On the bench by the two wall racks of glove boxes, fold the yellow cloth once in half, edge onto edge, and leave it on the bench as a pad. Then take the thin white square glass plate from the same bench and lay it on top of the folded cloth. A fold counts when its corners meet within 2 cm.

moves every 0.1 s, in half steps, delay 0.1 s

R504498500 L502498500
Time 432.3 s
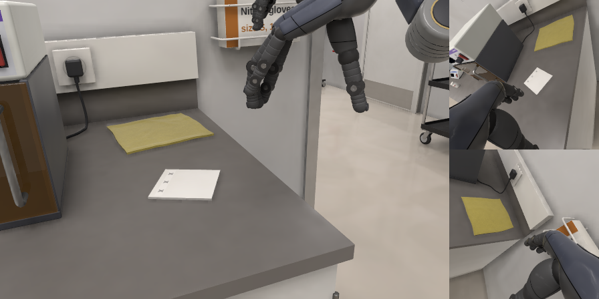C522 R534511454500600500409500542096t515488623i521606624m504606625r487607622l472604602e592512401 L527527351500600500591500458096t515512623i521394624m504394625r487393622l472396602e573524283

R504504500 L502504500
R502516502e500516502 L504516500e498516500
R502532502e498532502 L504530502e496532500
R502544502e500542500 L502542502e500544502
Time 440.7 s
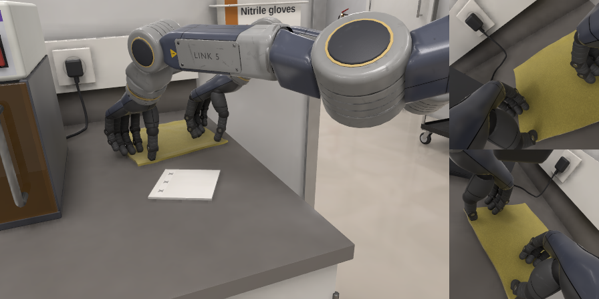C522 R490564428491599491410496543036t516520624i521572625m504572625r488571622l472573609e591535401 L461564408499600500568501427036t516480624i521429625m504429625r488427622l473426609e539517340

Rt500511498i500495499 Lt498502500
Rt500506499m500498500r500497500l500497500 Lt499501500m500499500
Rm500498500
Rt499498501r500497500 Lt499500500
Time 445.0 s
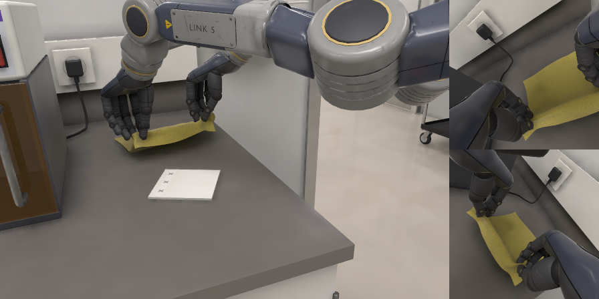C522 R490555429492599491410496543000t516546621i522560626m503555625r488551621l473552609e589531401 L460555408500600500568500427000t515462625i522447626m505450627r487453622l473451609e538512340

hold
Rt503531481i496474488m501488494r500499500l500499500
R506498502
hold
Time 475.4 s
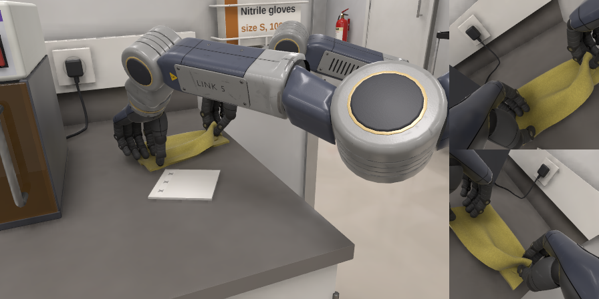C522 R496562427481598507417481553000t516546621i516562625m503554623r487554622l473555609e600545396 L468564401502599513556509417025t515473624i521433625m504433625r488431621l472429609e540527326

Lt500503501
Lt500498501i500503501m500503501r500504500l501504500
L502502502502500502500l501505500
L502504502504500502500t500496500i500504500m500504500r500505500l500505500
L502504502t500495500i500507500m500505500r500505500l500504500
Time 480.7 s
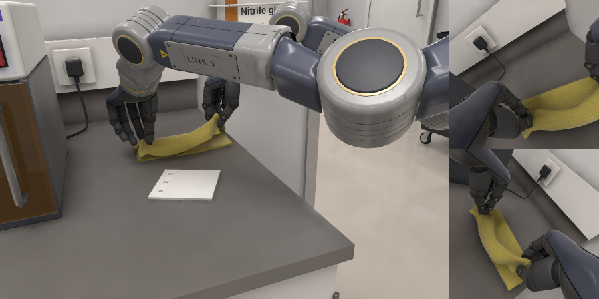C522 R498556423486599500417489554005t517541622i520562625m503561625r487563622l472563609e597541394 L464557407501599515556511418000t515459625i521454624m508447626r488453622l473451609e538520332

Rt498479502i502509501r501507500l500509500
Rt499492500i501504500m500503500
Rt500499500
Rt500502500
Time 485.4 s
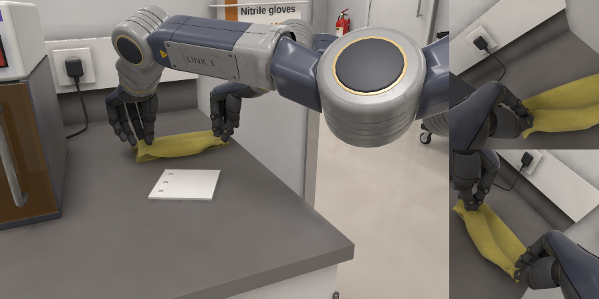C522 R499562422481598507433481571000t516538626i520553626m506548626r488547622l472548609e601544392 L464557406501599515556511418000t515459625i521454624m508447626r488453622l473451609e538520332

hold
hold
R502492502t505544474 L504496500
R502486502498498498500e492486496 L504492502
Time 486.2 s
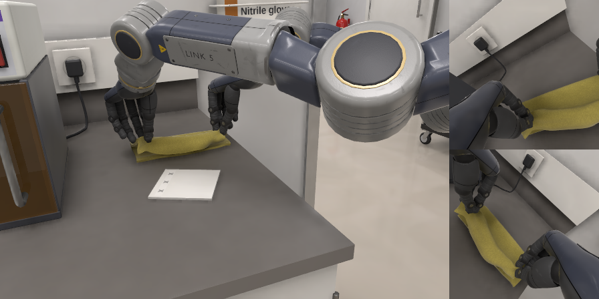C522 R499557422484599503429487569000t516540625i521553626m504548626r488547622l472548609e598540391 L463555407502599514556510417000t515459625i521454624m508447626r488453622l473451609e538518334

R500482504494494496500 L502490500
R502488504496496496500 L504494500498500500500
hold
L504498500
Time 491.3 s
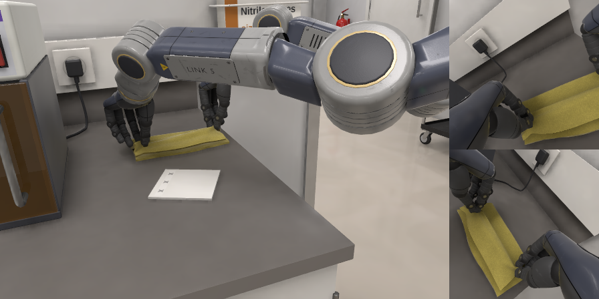C522 R495560433491599492417497556000t515541625i519555626m504548625r487550622l472552610e592536400 L460560412498598520555517418000t515459625i523453624m506445626r487450622l472448610e539519338

R504504500t500481500i503517500r500517499l501515499 L506502498t500521500i498477501m499485499
R504502500t499480501i502515499m500514500r501511499 L504502498t500520501i498479500m499485500r501492499
Rt500492501i501505499m500506500l501505499 Lt500508500i499492499m499493500r500495499l501496500
R502500500t500499500 Lt500501500i500499500m500499500l500498500
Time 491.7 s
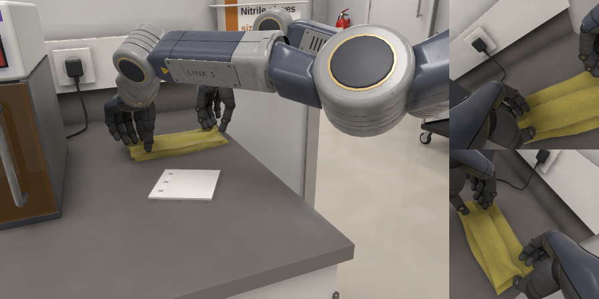C522 R495561433491599492417497556033t515522624i522572625m504569625r487570621l472570609e593537400 L460561412498598520555517418034t515477624i521428625m504428625r488432622l472429609e539520338

Ri499498500 Lm500502500r500498500
R502496500 L504496500
R504494500 L504492500i500501500
R504486500 L506486498
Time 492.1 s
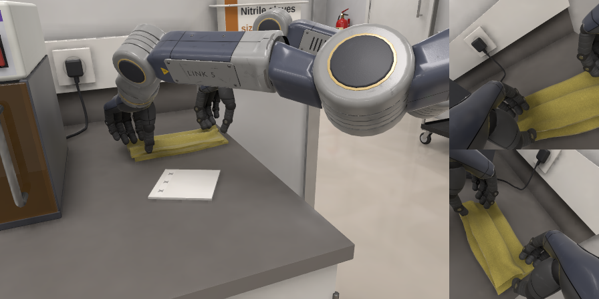C522 R495561433491599492417497556033t515523624i521571625m504571625r488571621l472572609e592537400 L460561412498598520555518418033t515477624i521429625m504429625r488429622l472427609e539519338

R504478498 L508478496e494490490
R506468494 L508470492
R506464490 L508464490
R506468492 L508466492
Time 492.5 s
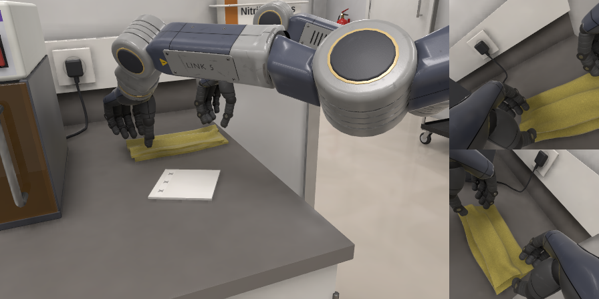C522 R496555432491599492417497556032t515523624i521571625m504571625r488571621l472572609e591535399 L461556411498598520555518418032t515477624i521430625m504430625r488429622l472427609e538518335

R506476494 L506474494
R504486498 L504484498
hold
R504498502
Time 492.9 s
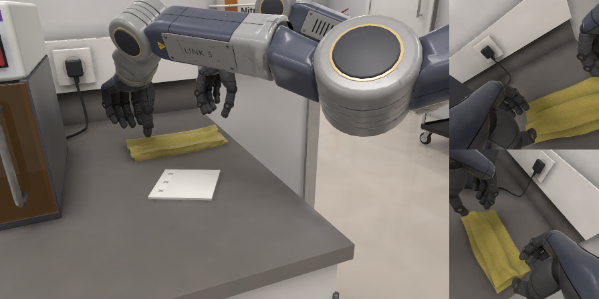C522 R496551431491599492417497556032t515523624i521571625m504571625r488571621l472572609e591534398 L461551410498598520555518418032t515477624i521430625m504430625r488429622l472427609e538517334

hold
L506498500
Lt500507501i500490500m500496500
Lt499526501i500472498m500482500r500489500l500496500
Lt499543493i500454489m500463495r500474499l499483498
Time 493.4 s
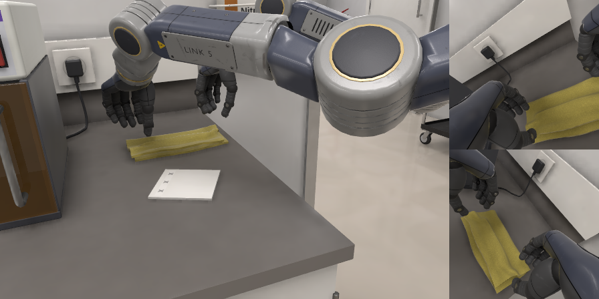C522 R496551431491599492417497556032t515523624i521571625m504571625r488571621l472572609e591534398 L461551410498598520555518418040t515481625i521424625m504427625r488429622l472427609e538518333

Lt500547484i500457485m500450485r500455491l495462487
Lt499534482i500468484m500463486r500453483l496460481
Lt499518487r500467484l499470481
Lt501507493m500490494l502487488
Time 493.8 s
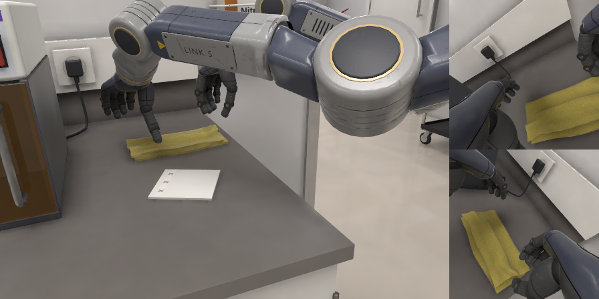C522 R496551431491599492417497556032t515523624i521571625m504571625r488571621l472572609e591534398 L461551410498598520555517418096t514532611i521374610m504376612r488378611l468386595e538518333

Ll501493492
R506498500t500499500i500501500r500499500l500499500 L504498498t501497503i500505504m500503503r500505504l502504504
R522494494494502506500t500505500i500498500m500498500e510508484 L510500488498506500500t500488510i500513511m500512510r500512510l502512510
R542488486488504510500t500501500i500499500m500499500 L520502476496514502500i500513510m500512510r500512510l502511510
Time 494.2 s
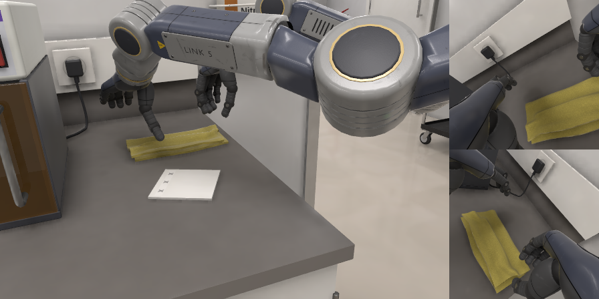C522 R497551431490599491417497556033t515523624i521571625m504570625r488571621l472572609e592535396 L461552409498598519554517418096t515534608i521373610m504373611r488372607l471381591e538518333

R568480476482508514500t501507499i500497500m500498500 L530502464494524502500t500489507i500514509m500512508r500512509l501505504
R586476469478512518500t500499500i501500500m501500500 L536502454492530502500i500508504m500506503r500506504l500501501
R594476467476512522500m500501500 L538504450492534502500t500496502i500505503m500506503r500506504
R594476465474512522500i500501500m500501500 L538504450492534502500t500497502i500503502m500504503r500504502
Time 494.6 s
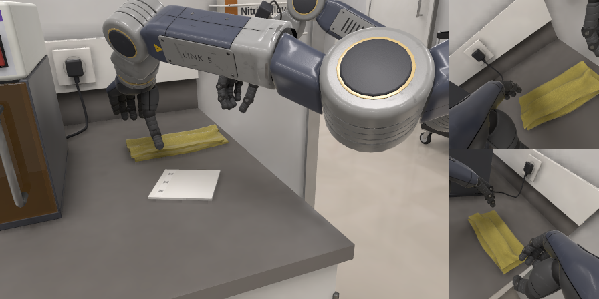C522 R511547425477595479422495563027t515527624i521569625m504569625r488570621l472572609e604545388 L467553401500599515538514408096t515521618i521388620m504386621r488385618l472392599e538521326

R594476465474512520500 L538506450492534502500t500496503m500503502
R592476467474510520500e564534472 L538506450492534502500t500495501i500506502m500503501
R588478469476510518500 L538504450490534502500t500504498i500501500m500501500
R580482472478510516500 L536504452490532502500t500499500i500499500
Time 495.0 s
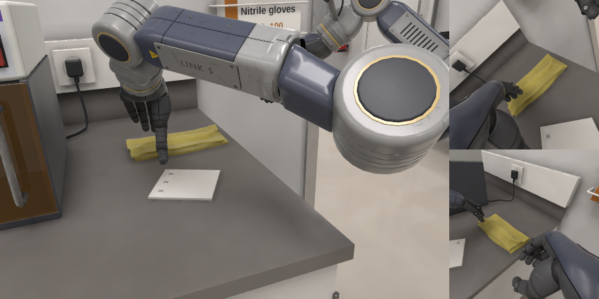C522 R531541417459584465429495570030t515525624i521569625m504570625r488570621l472572609e619554382 L475554389501600509512509401096t515516620i521393623m504390623r488389619l472392599e539523319

R566484476480508514500 L532504458492528502500m500499500
R550488482484506510500 L528504466494524502500
R528494490492502506500 L520504476496516500500e500496486
R510498496 L514502484496510500500
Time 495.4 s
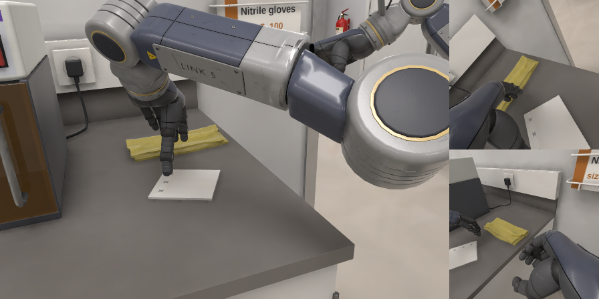C522 R543538412449575457433497575030t515525624i521569625m504570625r488570621l472572609e629559382 L482555380500600503492503400096t515516620i521390622m504390623r488389619l472392599e539524315

L508498492498506500500
hold
hold
hold
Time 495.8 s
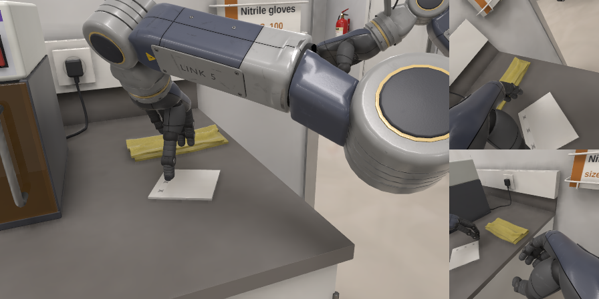C522 R543538412449574457433497574030t515525624i521569625m504570625r488570621l472572609e629559382 L483555379500600502488502401096t515516621i521390622m504390623r488389619l472392599e539524314

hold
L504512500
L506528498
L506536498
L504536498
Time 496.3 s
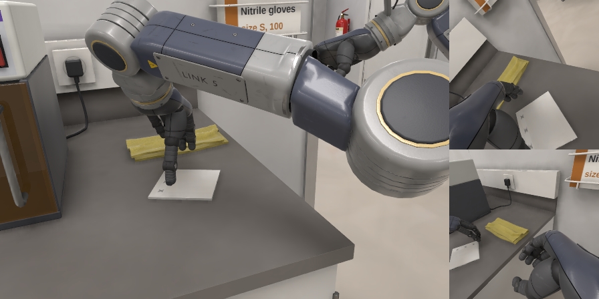C522 R543538412449574457433497574030t515525624i521569625m504570625r488570621l472572609e629559382 L483560378500600503489503401096t515516621i521390622m504390623r488389619l472392599e541526314

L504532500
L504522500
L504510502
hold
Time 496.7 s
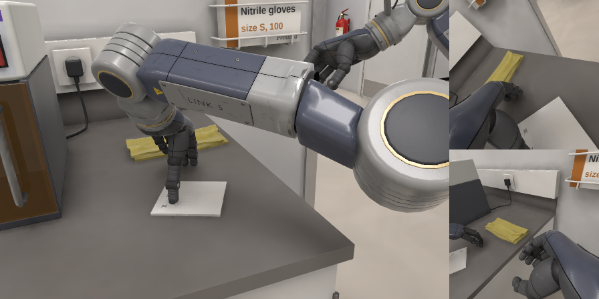C522 R543538411449574457433497574030t515525624i521569625m504570625r488570621l472572609e629559382 L483565378500600502489502401096t515517620i521390622m504390623r488389619l472392599e542529314

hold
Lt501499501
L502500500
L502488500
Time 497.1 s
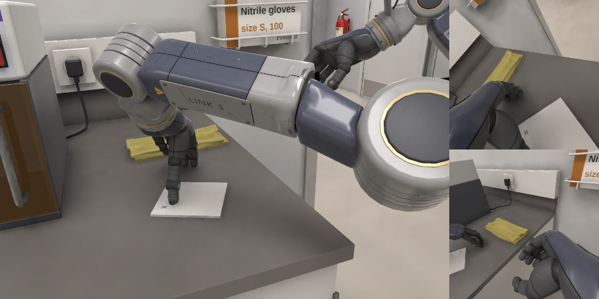C522 R543538412449574457433497574030t515525624i521569625m504570625r488570621l472572609e629559382 L483565378500600502488502401096t515518620i521390622m504390623r488389619l472392599e541529314

L504472496t500497501
L508464480
L514464462500498500500t499500500
L514474454
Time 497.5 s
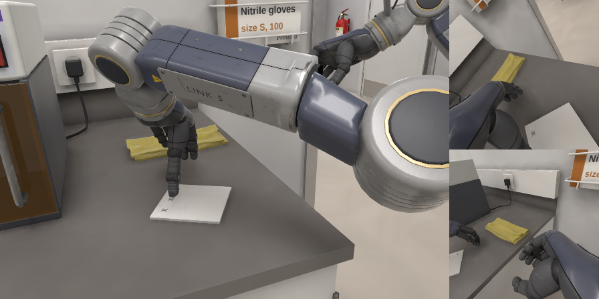C522 R543538412449574457433497574030t515525624i521569625m504570625r488570621l472572609e629559382 L484559374500600502489502401096t515516621i521390622m504390623r488389619l472392599e542528311

L514488458
L512494468
L508496478500498500500e504500480
hold
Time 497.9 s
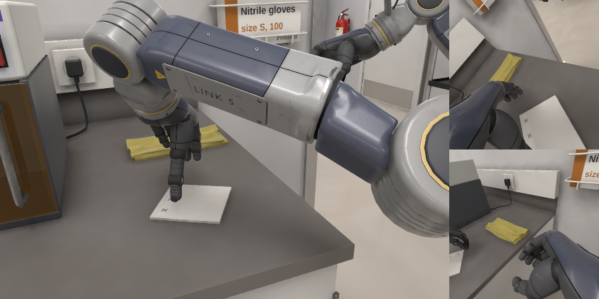C522 R543538411449574457433497574030t515525624i521569625m504570625r488570621l472572609e629559382 L486558366500600502490502401096t515516621i521390622m504390623r488389619l472392599e544530305

hold
hold
hold
L504508494500506500500
L506518486500510500500
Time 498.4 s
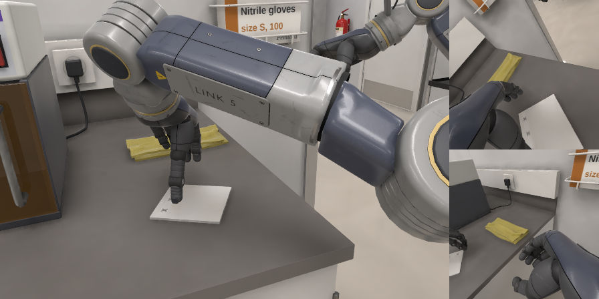C522 R543538412449574457433497574030t515525624i521569625m504570625r488570621l472572609e629559382 L486558366500600502490502401096t515516621i521390622m504390623r488389619l472392599e544529304

L508526486500510500500
L506530490500508500500
L504526496
L504518500
